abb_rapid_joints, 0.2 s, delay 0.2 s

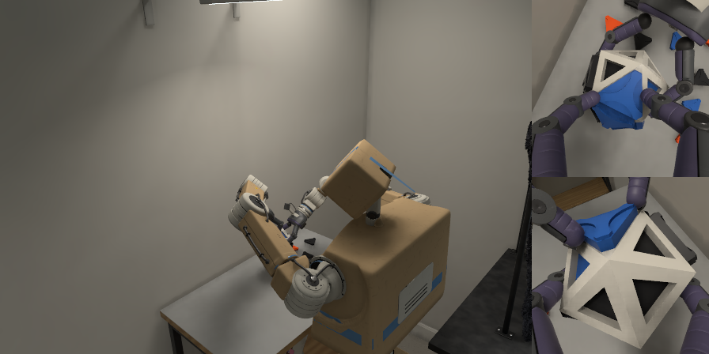R joints 73 38 -63 81 -59 21 159, 495 -105 146, 13 83 -54, 91 -31 -26, 87, tips 0 -50 146, 0 53 145. L joints 116 -8 -118 55 -38 41 -157, 505 -80 208, 9 -51 -85, -90 -40 14, 42, tips 0 29 146, 0 -30 147. Torso joints 467. Base. Camera -529 935 1020, 67 -64 -38, -71 -70 -5
T_ROB_R: MoveAbsJ [72.7,37.9,-62.8,80.8,-59.3,20.9,159.4], vmax, fine, tool0;
T_ROB_R: g_MoveTo 86.7;
T_ROB_R: Set_thumb [0.0,-50.3,145.6];
T_ROB_R: Set_index [0.0,53.0,145.2];
T_ROB_L: MoveAbsJ [116.2,-8.2,-117.7,54.7,-38.2,40.7,-157.0], vmax, fine, tool0;
T_ROB_L: g_MoveTo 42.3;
T_ROB_L: Set_thumb [0.0,29.4,146.0];
T_ROB_L: Set_index [0.0,-29.5,146.5];
Set_torso [467.3];
Set_base [0.0,0.0,0.0];

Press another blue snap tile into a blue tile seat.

T_ROB_R: MoveAbsJ [72.7,37.9,-62.7,80.8,-59.3,20.9,159.5], vmax, fine, tool0;
T_ROB_R: g_MoveTo 72.0;
T_ROB_R: Set_thumb [0.0,-23.6,144.3];
T_ROB_R: Set_index [0.0,3.8,134.9];
T_ROB_L: MoveAbsJ [116.4,-8.0,-117.6,55.0,-38.3,40.8,-156.9], vmax, fine, tool0;
T_ROB_L: g_MoveTo 28.1;
T_ROB_L: Set_thumb [0.0,27.3,145.0];
T_ROB_L: Set_index [0.0,-25.6,145.5];
Set_base [0.1,0.0,0.0];
